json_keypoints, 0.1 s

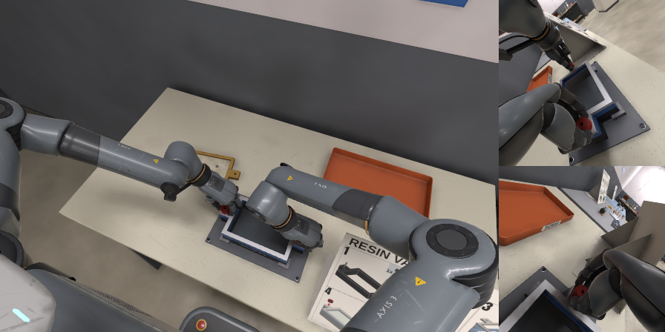R 444 -174 941, 0 0 -100, 10 -99 0, 18, tips 17 28 123, 25 61 124, 6 63 124, -13 40 61. L 444 64 940, 1 0 -100, -10 100 0, 18, tips 17 -29 123, 25 -64 124, 6 -62 124, -13 -40 61. Base. Camera 156 -164 1699, 50 24 -83, 39 -92 -3
{"right": {"points": [444.0, -174.7, 1061.2, 442.3, -155.7, 941.3, 446.2, -193.3, 941.2], "thumb": [16.7, 27.9, 123.1], "index": [24.8, 61.2, 123.5], "middle": [5.6, 63.3, 124.4], "ring": [-13.2, 40.4, 61.1]}, "left": {"points": [443.3, 64.3, 1059.8, 442.2, 83.0, 939.7, 446.0, 45.4, 939.8], "thumb": [17.4, -28.6, 122.7], "index": [25.0, -63.7, 124.2], "middle": [5.6, -62.0, 124.1], "ring": [-13.2, -40.5, 61.0]}, "base": [0.0, 0.0, 0.000]}

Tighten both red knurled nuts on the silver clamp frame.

{"right": {"points": [443.0, -175.5, 1061.1, 445.1, -163.9, 941.1, 441.6, -186.9, 941.1], "thumb": [18.5, 48.2, 117.0], "index": [23.8, 52.6, 120.6], "middle": [5.6, 50.6, 119.3], "ring": [-13.2, 40.4, 58.9]}, "left": {"points": [444.1, 64.3, 1059.7, 446.0, 76.5, 939.8, 442.3, 53.9, 939.6], "thumb": [19.2, -48.8, 115.7], "index": [24.0, -51.4, 120.3], "middle": [5.6, -51.2, 119.7], "ring": [-13.2, -40.5, 58.9]}}
